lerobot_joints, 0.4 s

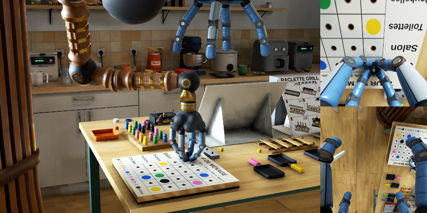R joints 11 68 -68 104 72 -115 -5, 581 92 477, 0 0 -100, 0 100 0, 195, tips 0 -110 179, 109 0 179, 0 109 179, -109 0 179. L joints -56 -30 61 108 26 -92 -6, 411 451 44, 0 0 -100, -99 11 0, 16, tips 0 17 178, 18 0 178, 0 -19 178, -18 0 178. Torso joints 650. Camera 748 -871 551, -31 92 -23, 95 32 0
{"right_j1.pos": 10.8, "right_j2.pos": 68.2, "right_j3.pos": -67.9, "right_j4.pos": 103.8, "right_j5.pos": 72.1, "right_j6.pos": -115.4, "right_j7.pos": -5.5, "right_grip.pos": 100, "right_thumb_x.pos": 0.0, "right_thumb_y.pos": -109.6, "right_thumb_z.pos": 178.9, "right_index_x.pos": 109.4, "right_index_y.pos": -0.1, "right_index_z.pos": 179.0, "right_middle_x.pos": 0.0, "right_middle_y.pos": 109.4, "right_middle_z.pos": 179.0, "right_ring_x.pos": -109.4, "right_ring_y.pos": -0.1, "right_ring_z.pos": 179.0, "left_j1.pos": -56.0, "left_j2.pos": -30.2, "left_j3.pos": 60.6, "left_j4.pos": 108.3, "left_j5.pos": 26.1, "left_j6.pos": -92.1, "left_j7.pos": -6.3, "left_grip.pos": 8, "left_thumb_x.pos": 0.0, "left_thumb_y.pos": 17.3, "left_thumb_z.pos": 178.3, "left_index_x.pos": 18.0, "left_index_y.pos": -0.2, "left_index_z.pos": 177.9, "left_middle_x.pos": -0.2, "left_middle_y.pos": -18.7, "left_middle_z.pos": 178.3, "left_ring_x.pos": -18.1, "left_ring_y.pos": 0.1, "left_ring_z.pos": 177.8, "t1.pos": 649.8}

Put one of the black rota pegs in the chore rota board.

{"right_j1.pos": 10.9, "right_j2.pos": 68.2, "right_j3.pos": -67.9, "right_j4.pos": 103.9, "right_j5.pos": 72.1, "right_j6.pos": -115.4, "right_j7.pos": -5.4, "right_grip.pos": 100, "right_thumb_x.pos": 0.0, "right_thumb_y.pos": -109.6, "right_thumb_z.pos": 178.9, "right_index_x.pos": 109.3, "right_index_y.pos": -0.1, "right_index_z.pos": 179.0, "right_middle_x.pos": 0.0, "right_middle_y.pos": 109.4, "right_middle_z.pos": 179.0, "right_ring_x.pos": -109.3, "right_ring_y.pos": -0.1, "right_ring_z.pos": 179.0, "left_j1.pos": -55.8, "left_j2.pos": -30.3, "left_j3.pos": 60.2, "left_j4.pos": 108.4, "left_j5.pos": 26.0, "left_j6.pos": -91.9, "left_j7.pos": -6.2, "left_grip.pos": 19, "left_thumb_x.pos": 0.0, "left_thumb_y.pos": 27.9, "left_thumb_z.pos": 178.2, "left_index_x.pos": 28.8, "left_index_y.pos": -0.2, "left_index_z.pos": 178.3, "left_middle_x.pos": -0.2, "left_middle_y.pos": -28.0, "left_middle_z.pos": 178.1, "left_ring_x.pos": -28.3, "left_ring_y.pos": 0.2, "left_ring_z.pos": 177.6, "t1.pos": 649.9}
